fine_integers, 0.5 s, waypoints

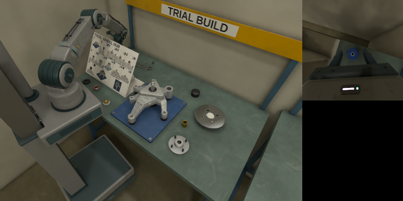R 581 420 53, -23 36 -90, 85 52 0, 64. Base. Camera -64 -734 882, 46 50 -73, 74 -67 1
58120,42010,5337,-13438,-23871,-2952,6415,0,0,0

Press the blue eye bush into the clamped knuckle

58122,42053,4968,-13445,-23873,-2959,2415,15,0,-1
